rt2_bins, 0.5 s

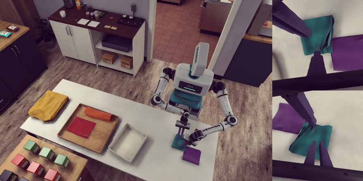R 458 50 41, 54 6 -84, 10 -99 0, 13. L 535 88 58, 11 -34 -93, 1 94 -34, 0. Base. Camera 1354 -13 1721, -59 -25 -77, -39 92 -1

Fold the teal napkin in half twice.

0 129 128 112 128 129 128 229 128 131 101 128 128 128 255 128 128 128
